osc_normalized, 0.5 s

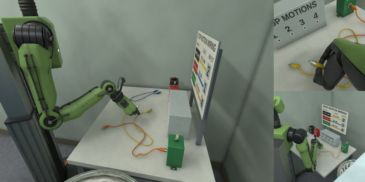R 472 -215 923, 50 47 -73, 30 -88 -36, 3, tips 18 34 106, 18 57 108, 6 45 63, -10 43 56. Base. Camera 237 -893 1406, 30 84 -45, 94 -35 -2

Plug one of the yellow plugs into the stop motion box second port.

[0.201, -0.007, -0.045, 0.165, 0.452, -0.320, 1.00, 0.000, 0.000, 0.000, 0.000, 0.000, 0.000, 0.000, 0.000, 0.000, 0.000, 0.000, 0.000, 0.000, 0.000, 0.000]
